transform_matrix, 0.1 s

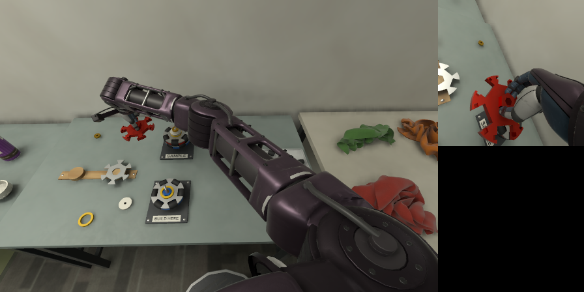R 682 -32 231, -6 -10 -99, 100 0 -6, 24, tips 13 20 104, 20 57 105, 5 57 105, -9 36 47, -18 35 43. Base. Head -31 50. Camera 119 -41 688, 55 -33 -77, -51 -86 0
matrix: -0.003 0.998 -0.058 0.682 0.995 -0.003 -0.095 -0.032 -0.095 -0.058 -0.994 0.231; gripper: 0.024; thumb: 0.013 0.020 0.104; index: 0.020 0.057 0.105; middle: 0.005 0.057 0.105; ring: -0.009 0.036 0.047; little: -0.018 0.035 0.043
base: 0.000 0.000 0.000
head: -0.537 0.874

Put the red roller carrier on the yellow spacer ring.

matrix: -0.003 0.998 -0.057 0.683 0.995 -0.003 -0.095 -0.032 -0.095 -0.057 -0.994 0.233; gripper: 0.009; thumb: 0.017 0.050 0.092; index: 0.018 0.041 0.100; middle: 0.005 0.042 0.099
